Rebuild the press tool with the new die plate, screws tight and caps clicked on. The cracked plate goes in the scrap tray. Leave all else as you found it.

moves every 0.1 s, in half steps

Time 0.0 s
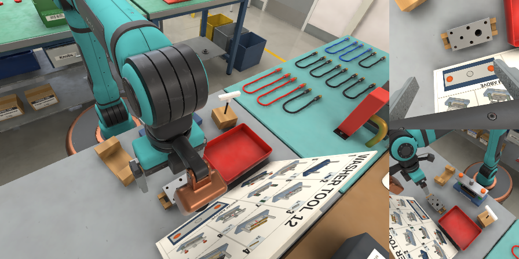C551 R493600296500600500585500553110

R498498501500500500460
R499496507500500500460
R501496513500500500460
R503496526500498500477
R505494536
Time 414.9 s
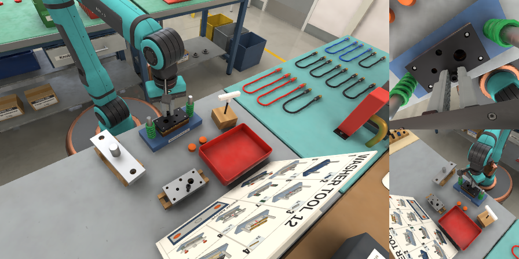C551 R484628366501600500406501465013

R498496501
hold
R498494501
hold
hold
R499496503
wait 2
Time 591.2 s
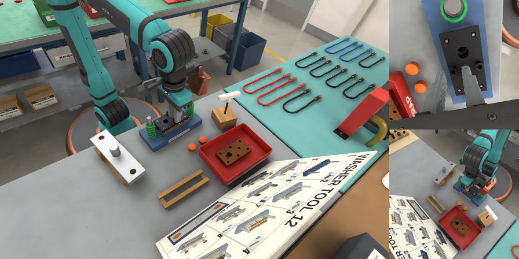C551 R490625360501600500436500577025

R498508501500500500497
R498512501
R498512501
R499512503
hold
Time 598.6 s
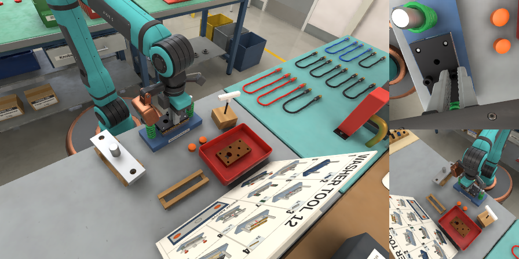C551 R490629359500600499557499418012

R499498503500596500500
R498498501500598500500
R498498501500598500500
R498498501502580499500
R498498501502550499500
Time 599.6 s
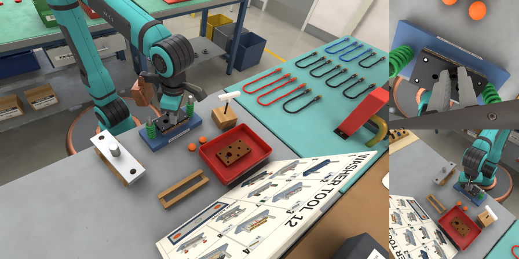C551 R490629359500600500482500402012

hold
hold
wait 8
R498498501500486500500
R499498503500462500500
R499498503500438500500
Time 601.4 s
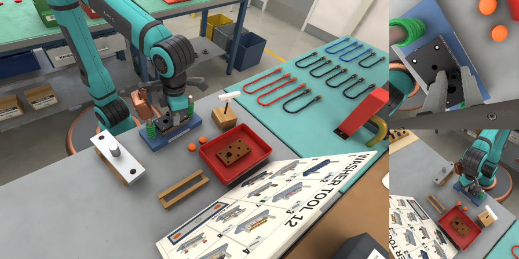C551 R490629359499600500544500410021

R499498503499420498500
R499498503499420498500
R498498501500420500500
R498498501498420501500
R498498501498420501500
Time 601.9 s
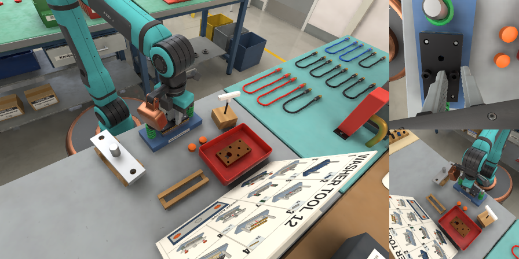C551 R490629359500600500586500449021

R498498501500420500500
R498498501500420500500
R497498499500420500500
R498498501500420500500
R498496501500420500500
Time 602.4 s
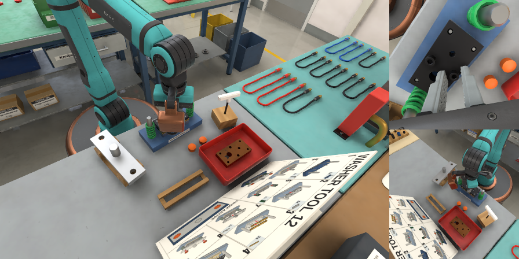C551 R490629359500600499600500499021

R498498501500420500500
R498498501499420498500
R498498501499420498500
R499498503500420500500
R499498503500420500500
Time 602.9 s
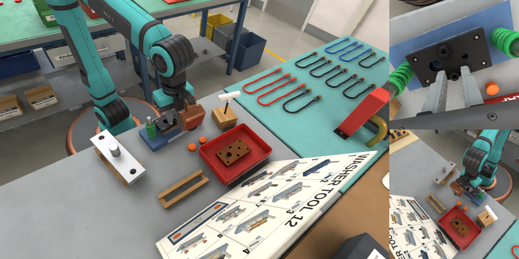C551 R490629359500600499581500559021

R499498503500420500500
R498498501500422500500
R498498501500422500500
R498498501500420500500
R498498501500434500500
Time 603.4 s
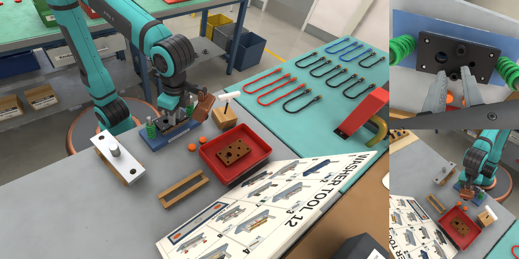C551 R490629359500600499535501594021

R498496501500458500500
hold
R500498500
hold
hold
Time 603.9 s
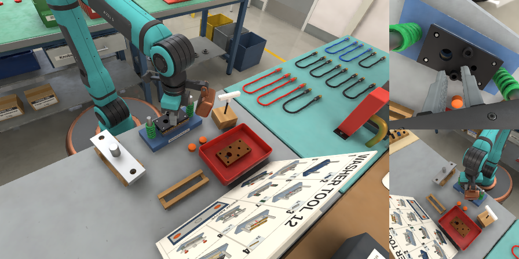C551 R490629359500600499517501598021

R498498501
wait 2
R498498501500500500496
hold
R498498501500500500496
hold
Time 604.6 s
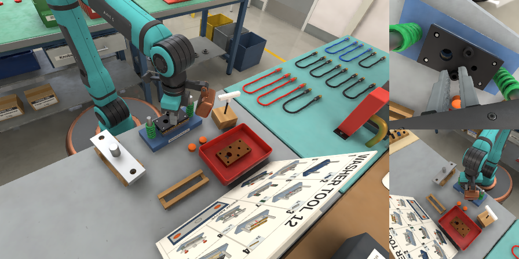C551 R490629359500600499518501598014

R498498501500500500496
hold
R498498501500500500497
hold
R498498501500500500497
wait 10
R498498501500500500497
hold
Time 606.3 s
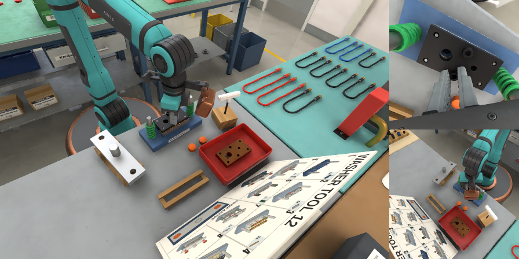C551 R490629359500600500518500598012

hold
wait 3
R498498501500518500500
R498498501500550500500
R498498501500580500500
R498498501499598498500
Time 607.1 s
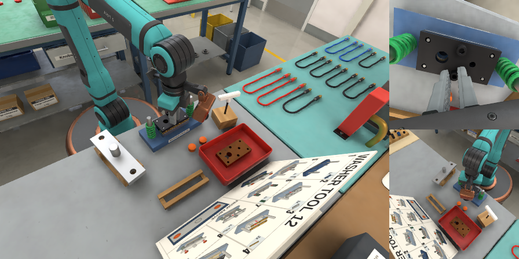C551 R490629359500600500545500589012

R498498501499602498500
R498498501500604500500
R498498501500602500500
R498498501500602500500
R499498503500602500500
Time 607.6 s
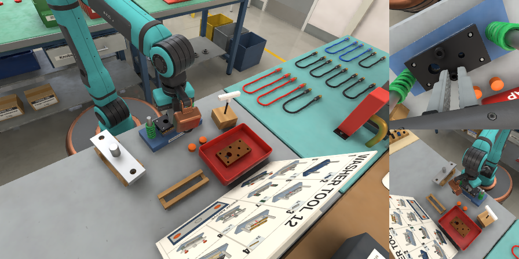C551 R490629359500600500594500535012

R499498503500604500500
R499498503500604500500
R499498503500604500500
R498498501500602500500
R498498501500602500500
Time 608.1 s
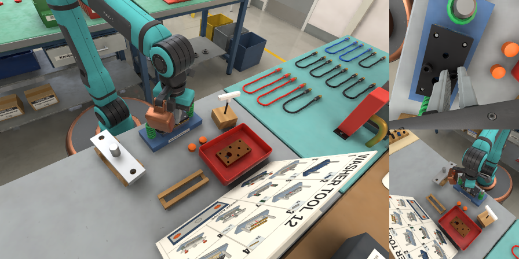C551 R490629359500600500592500462012

R498498501500602500500
R498498501500604500500
R498498501500604500500
R499498503500604500500
R499498503500602500500
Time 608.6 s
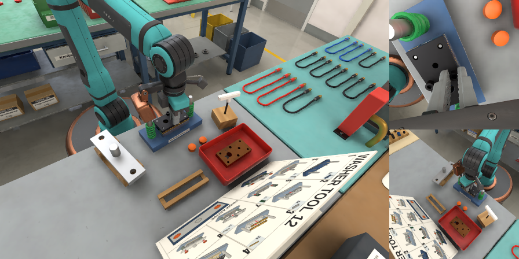C551 R490629359500600499542499409012

R499498503500602500500
R500498500502602499500
R500498500502586499500
R500498500502554499500
hold
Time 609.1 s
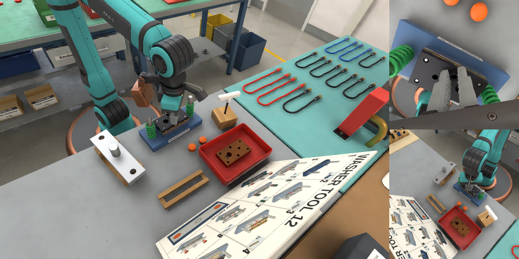C551 R490629359500600500483500401012

hold
R500498500500500500500
hold
hold
R498498501500500500509
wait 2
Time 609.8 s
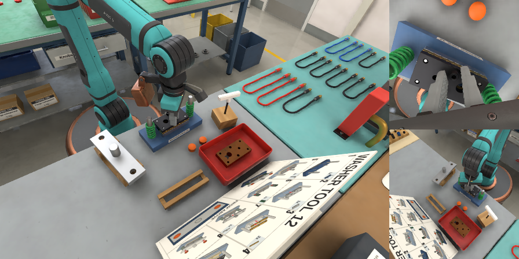C551 R490629359500600500481500402021

hold
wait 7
R498498501500486500500
R499498503500462500500
R499498503500438500500
R499498503500424500500
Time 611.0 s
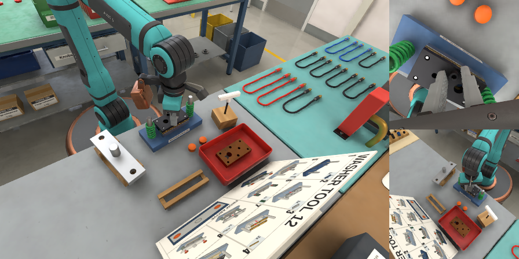C551 R490629359499600500498500400021

R498498501500420500500
R498498501500420500500
R498498501500420500500
R498498501499420498500
R498498501499420498500
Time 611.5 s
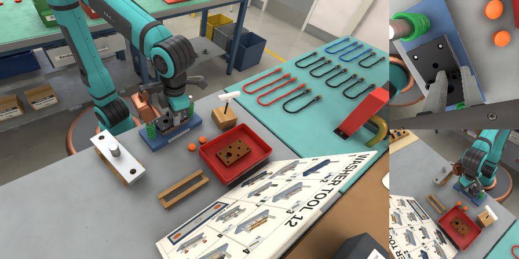C551 R490629359499600500553501415021

R498498501499420498500
R498498501500420500500
R498498501498420501500
R498498501498420501500
R498498501500420500500
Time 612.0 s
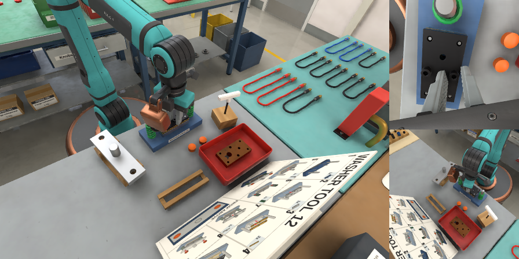C551 R490629359499600499591500459021

R498498501500420500500
R498498501500420500500
R499498503500420500500
R499496503500420500500
R498498501500420500500
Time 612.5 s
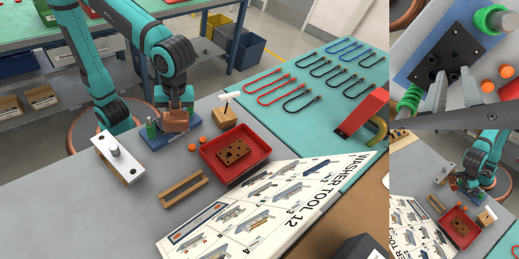C551 R490629359499600499599501516021

R498498501499420498500
R498498501499420498500
R498498501500420500500
R498498501500420500500
R497498499500422500500
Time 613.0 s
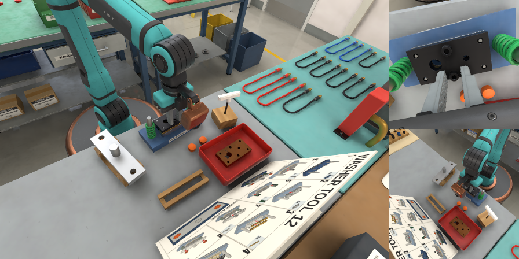C551 R490629359500600499574501568021

R498498501500422500500
R498498501500420500500
R501498502500420500500
R498498501500434500500
R498498501500458500500
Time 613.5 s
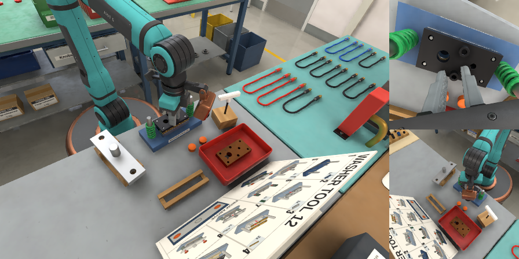C551 R490629359500600499526501597021

hold
hold
hold
hold
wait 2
R498498501500500500496
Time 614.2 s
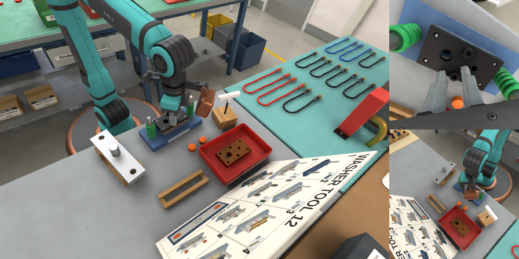C551 R490629359500600499518501598021

hold
R498498501500500500496
hold
R498496501500502500496
hold
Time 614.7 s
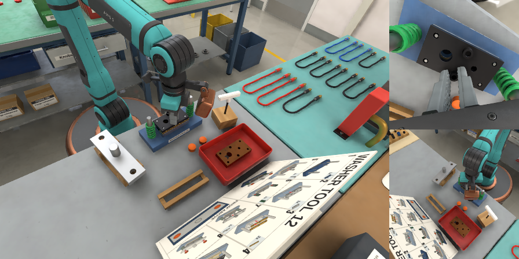C551 R490629359500600499518501598013

R498496501500500500497
hold
R498496501500500500497
hold
hold
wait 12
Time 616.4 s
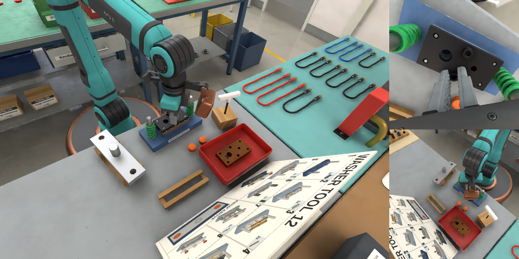C551 R490629359500600500519500598012

R498498501499518498500
R498498501499548498500
R498498501500580500500
R498498501500596500500
R498498501500602500500
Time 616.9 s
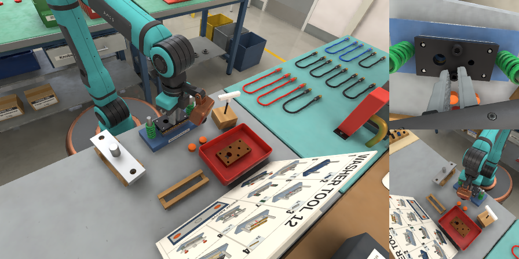C551 R490629359500600500558500581012

R498498501500604500500
R499498503500604500500
R499498503500604500500
R499498503500602500500
R499498503500602500500
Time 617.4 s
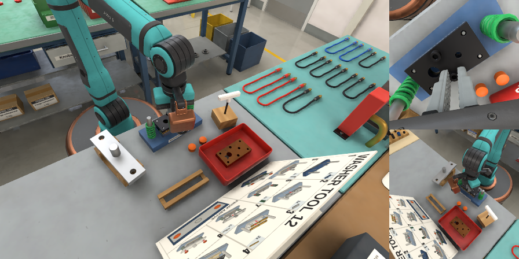C551 R490629359500600500596500527012

R498498501500602500500
R498498501500604500500
R498498501500604500500
R498498501500604500500
R498498501500602500500
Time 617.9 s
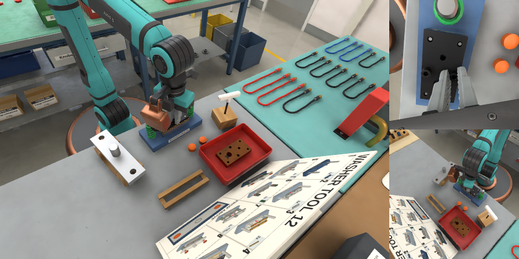C551 R490629359500600500585500448012

R498498501500602500500
R498498501500602500500
R498498501500604500500
R498498501500604500500
R498498501500604500500
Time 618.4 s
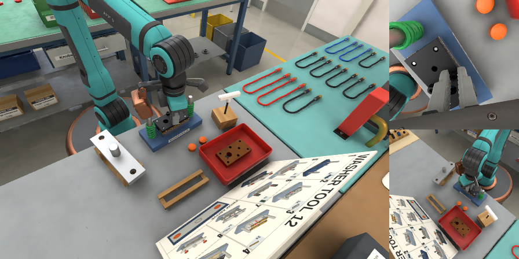C551 R490629359500600500527500404012

R498498501500602500500
R498498501500584500500
R499498503500554500500
hold
hold
